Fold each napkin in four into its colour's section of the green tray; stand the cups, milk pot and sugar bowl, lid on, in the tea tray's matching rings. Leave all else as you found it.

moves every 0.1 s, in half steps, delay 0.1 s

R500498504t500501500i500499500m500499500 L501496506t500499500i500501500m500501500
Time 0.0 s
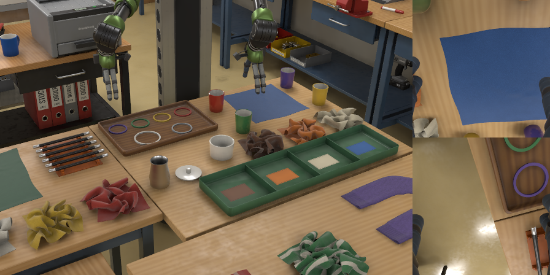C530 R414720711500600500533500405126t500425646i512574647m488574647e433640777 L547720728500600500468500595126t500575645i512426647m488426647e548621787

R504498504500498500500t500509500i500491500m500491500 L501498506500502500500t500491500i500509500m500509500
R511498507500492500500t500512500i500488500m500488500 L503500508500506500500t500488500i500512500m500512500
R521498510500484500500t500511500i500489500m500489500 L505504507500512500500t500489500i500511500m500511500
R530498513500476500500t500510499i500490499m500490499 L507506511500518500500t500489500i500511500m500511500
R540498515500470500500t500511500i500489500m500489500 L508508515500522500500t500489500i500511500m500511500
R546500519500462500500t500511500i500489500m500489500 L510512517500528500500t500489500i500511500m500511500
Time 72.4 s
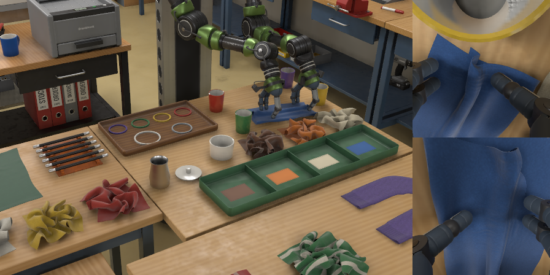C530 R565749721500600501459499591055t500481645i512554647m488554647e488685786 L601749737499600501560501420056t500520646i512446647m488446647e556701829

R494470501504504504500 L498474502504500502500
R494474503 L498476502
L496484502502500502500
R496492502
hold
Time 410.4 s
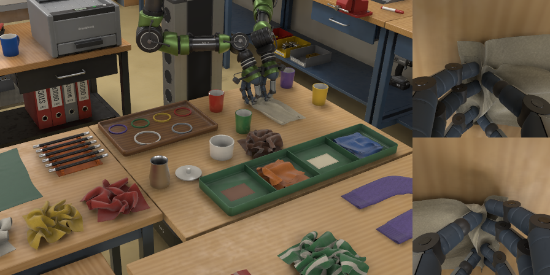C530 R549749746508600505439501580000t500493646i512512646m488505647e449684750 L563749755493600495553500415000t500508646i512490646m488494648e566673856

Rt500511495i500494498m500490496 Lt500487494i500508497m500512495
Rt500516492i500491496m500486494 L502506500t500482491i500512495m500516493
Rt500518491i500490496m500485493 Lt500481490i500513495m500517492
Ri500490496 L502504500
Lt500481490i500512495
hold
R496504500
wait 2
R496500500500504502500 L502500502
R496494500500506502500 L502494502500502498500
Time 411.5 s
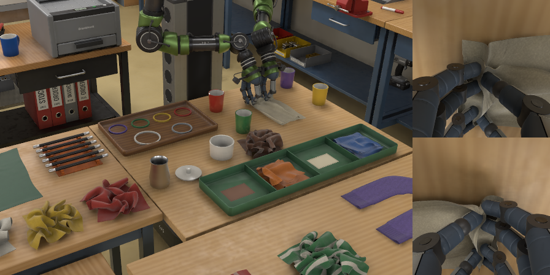C530 R549749746508600505439501580000t500493645i512509645m488505647e449684750 L563749755493600495553500415000t500507646i512492646m488494648e565673856

R496486500500510502500 L502486502500504498500
R496476500500512502500 L502478502500506498500
R498470500502512502500 L500472500502504500500
R498468500 L500468500504502502500
R500468498504504502500 L500468498504502504500
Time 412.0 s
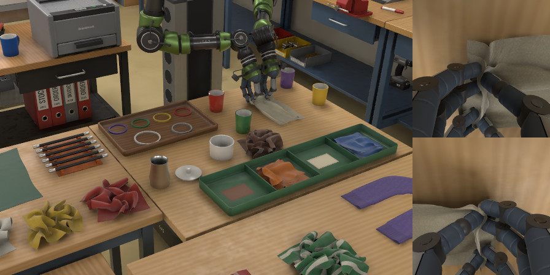C530 R548746746507600505445500583000t500494645i512508645m488505647e449685750 L564746756493600495551500414000t500507646i512492646m488494648e565673857

R500466498504500504500 L502468498504502504500
R500468496504500504500 L502466496504500504500
R502468496504500504500 L502468496504500502500
R502474496 L502472496504500502500
R502478496504500502500 L502478498
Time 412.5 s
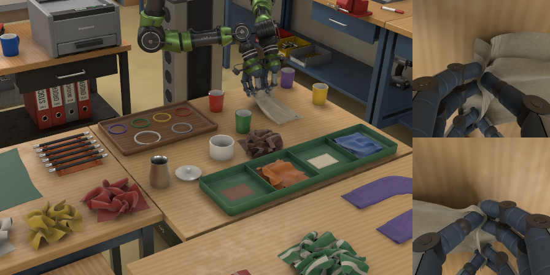C530 R549740746506600507446497584000t500494645i512508645m488505647e450685750 L564740755491600498550503414000t500507646i512492646m488494648e563673857

hold
hold
hold
hold
R500490496500500502500 L502490498502500502500
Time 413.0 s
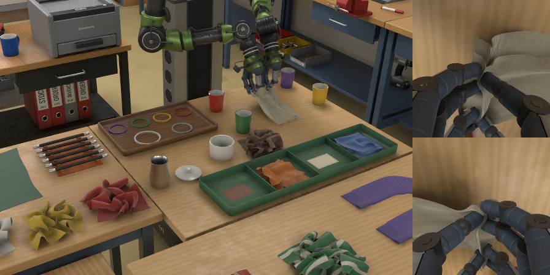C530 R549737746505599510446495584000t500494645i512508645m488505647e451685751 L564737755491600500550504414000t500507646i512492646m488494648e562674856

R503480492502500502500 L503480492504500502500
R506464485504500504500 L506464485506500503500
R510450479509500505500 L509450477508500503500
R513438470511500507500 L515438470511500507500
R516430464511500507500 L518430464511500507500
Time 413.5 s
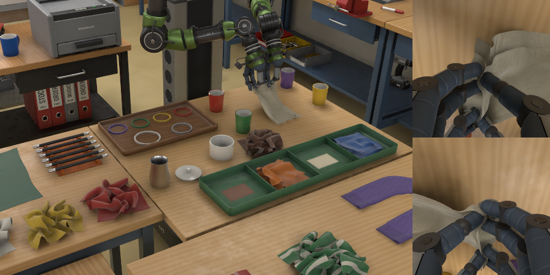C530 R550731743503599513446491584000t500494645i512508645m488505647e453685752 L565731752489599503550508414000t500507646i512492646m488494648e560676853

R519428457511500507500 L519428459511500507500
R521430455 L521430455509500505500
R522432451 L522432451
R524432449498500500500 L524432449500500498500
R526434445494500499500 L526434447496500496500
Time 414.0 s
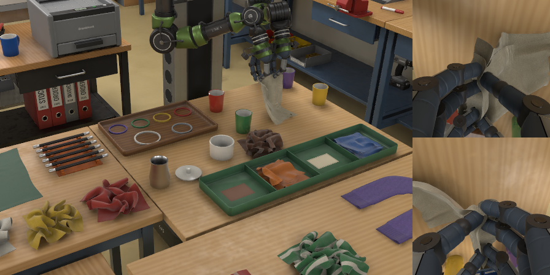C530 R554717735500598518447485583000t500494645i512508645m488505647e463686752 L569717744485598509550515415000t500507646i512492646m488494648e558682838

R525436443492500497500 L528436444493500495500
R527440440491500495500 L529440440493500495500
R529444438491500495500 L531442438491500495500
R529448436491500495500 L531448436491500495500
R531452434491500495500 L531452434491500495500
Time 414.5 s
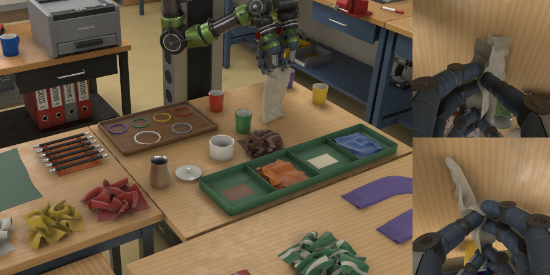C530 R559706724502599514446489584000t500494645i512508645m488505647e473686750 L575706733488599505550511414000t500507646i512492646m488494648e559685823

R531454434487500493500 L530454432489500493500
R530456432485500492500 L530456432487500491500
R528458430483500490500 L530458430483500490500
R530462428483500490500 L530462428482500488500
R530466426483500490500 L532466426482500488500
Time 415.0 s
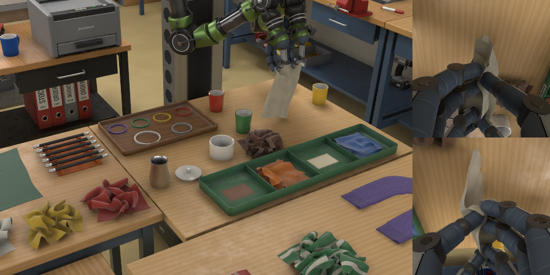C530 R567697709507600505446500584000t500494645i512508645m488505647e482685746 L582696718493600496550500414000t500507646i512492646m488494648e561686808

R529470424483500490500 L531470424482500488500
R529478422483500490500 L531478424483500490500
R529486422483500490500 L529486424483500490500
R529494422483500490500 L529494424483500490500
R527498422485500490500 L527496422485500490500
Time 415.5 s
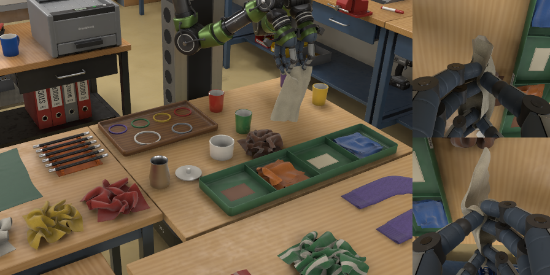C530 R573692693514599494446512583000t500494645i512508645m488505647e488683742 L588692702500599485550487414000t500507645i512492646m488494648e564685798

R527502420485500492500 L527500420485500492500
R525504421487500491500 L527502420487500491500
R523506425487500491500 L523506425487500493500
R518508431489500493500 L520508433489500493500
R514508446489500495500 L516508446489500495500
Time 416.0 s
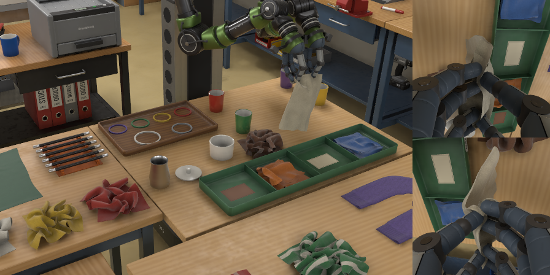C530 R578693678519597486447522582000t500494645i512508645m488505647e491682738 L593692687505597477549478416000t500507645i512492646m488494648e566684789

R509506461491500495500 L511508460491500495500
R505506477 L507504477
hold
hold
hold
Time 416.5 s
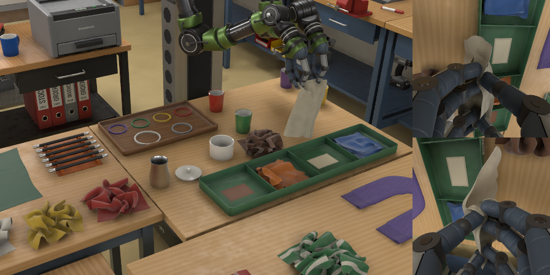C530 R581694670522596481448528581000t500494645i512508645m488505647e492681736 L596694679507596472548472417000t500507645i512492646m488494648e566683785

hold
hold
hold
hold
hold
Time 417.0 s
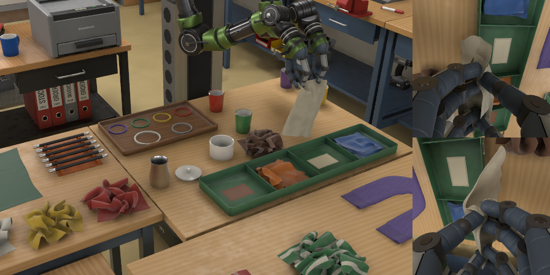C530 R581694670522596481448528581000t500494645i512508645m488505647e492681736 L596694679507596472548472417000t500507645i512492646m488494648e566683785

hold
hold
R498498500
hold
hold
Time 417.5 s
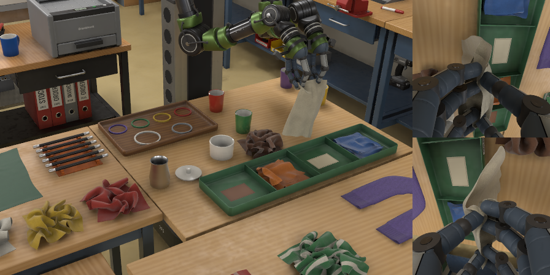C530 R581694670522596481448528581000t500494645i512508645m488505647e492681736 L596694679507596472548472417000t500507645i512492646m488494648e566683785

hold
R498498502
R498496502e505506495 Le501508492
Re509516493 L498496502e503516488
Re513526490 Le504526483
Re517532488 Le506532479
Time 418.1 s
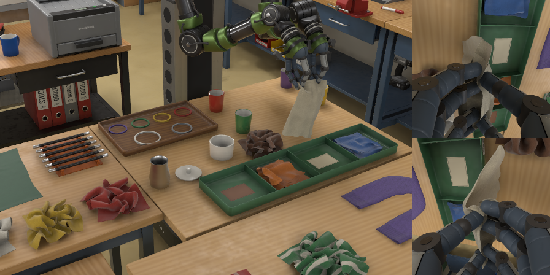C530 R581694670522596481448528581000t500494645i512508645m488505647e493682736 L596694679507596472548472417000t500507645i512492646m488494648e567684785

Re521536488 L500496500e505538475
Re522538485 Le507540473
Re522538485 Le507540473
Re520536486 L498498502e505536475
R498498502e519530488 L498500502e505530477
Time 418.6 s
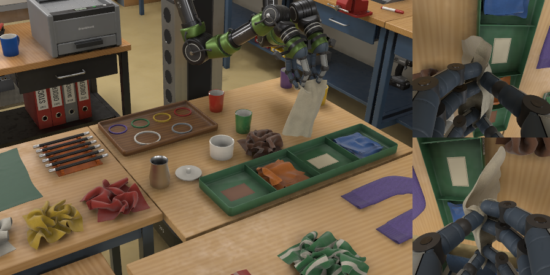C530 R581694670522596481448528581000t500494645i512508645m488505647e496689734 L596694679507596472548472417000t500507645i512492646m488494648e567691781

R498500502e513522490 Le504522483
hold
hold
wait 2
R498500500
R498504496 L500500496
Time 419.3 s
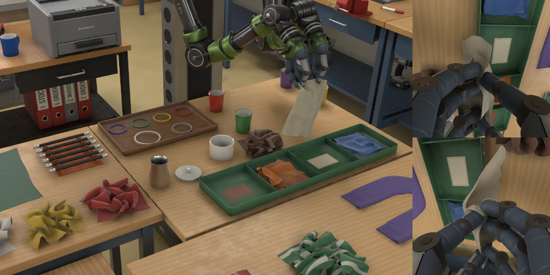C530 R581694670522596481448528581000t500494645i512508645m488505647e498694732 L596694679507596472548472417000t500507645i512492646m488494648e568696778

R497508490 L497502490
R496512480498500498500 L496504480498500498500
R497516472 L495506472496500498500
R498520464496500496500 L496508464
R497522458496500496500 L497510458496500498500
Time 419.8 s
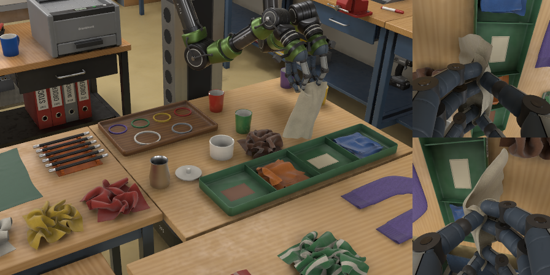C530 R581696667522596481448529580000t500494645i512508645m488505647e498694732 L596695676508595471548471417000t500507645i512492646m488494648e568695777

R501520454493498495500 L501510454494500497500
R502518451493498495500 L502512451491500495500
R504514449491500495500 L506512451491500495500
R506512449491500495500 L508512451491500495500
R510512450489500495500 L512512450489500495500
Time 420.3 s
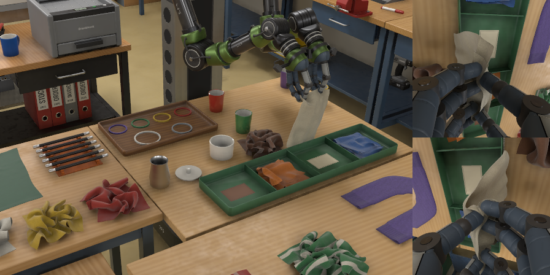C530 R581700657525594477448533579000t500494645i512508645m488505647e497694730 L596697666510594467547467418000t500507645i512492646m488494648e568694773

R515514452489500493500 L515514452489500493500
R517518454489500493500 L517518454487500493500
R517520456489500493500 L519518455487500491500
R519522457487500491500 L519520457487500491500
R521522457487500491500 L521522457487500491500
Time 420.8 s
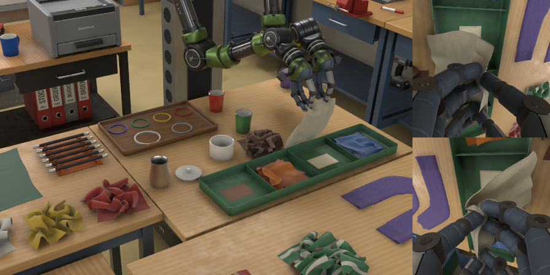C530 R584703648529591471450540577000t500494645i512508645m488505647e497693727 L599700657513591461546460421000t500506645i512492646m488494648e569692770

R521524459487500491500 L521524459487500493500
R521524459487500493500 L524526461487500493500
R522528461487500493500 L524528463487500493500
R522530463487500493500 L524528465487500493500
R520532465487500493500 L522530465487500493500
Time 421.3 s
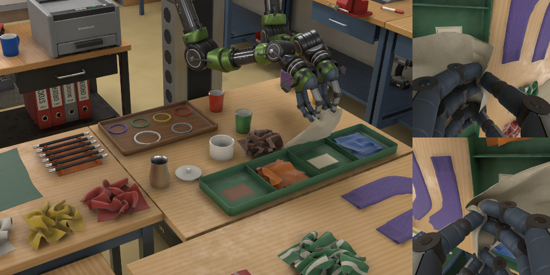C530 R589708638533587463452549572000t500494645i512508645m488505647e498692726 L604706647518587453543451425000t500506645i512492646m488494648e570691768

R520532465489500493500 L520532465487500493500
R520532465489500493500 L520534465489500493500
R520534465489500493500 L520534465489500493500
R520536465489500493500 L520534467489500493500
R518536468489500493500 L520534467489500493500
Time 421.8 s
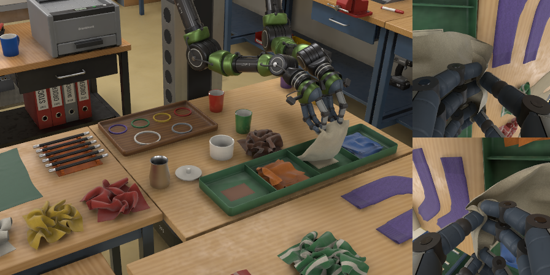C530 R593714631537583457454556569000t500494645i512508645m488505647e500691723 L608712640521583448541444428000t500506645i512492646m488494648e571690766

R518536468491500493500 L520536467491500493500
R519536470491500495500 L521536469491500495500
R517534472493500495500 L517534472493500495500
R515532476494500497500 L515530476494500497500
R512524480494500497500 L512524480494500497500
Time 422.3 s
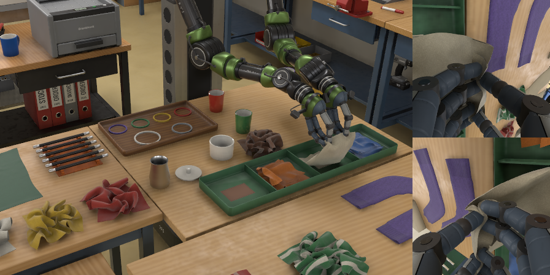C530 R598723624540578452457562565000t500494645i512508645m488505647e503688720 L613720633525578443539438432000t500506645i512492646m488494648e572688762

R509518487 L509518487
R505510491 L505510493
hold
hold
hold
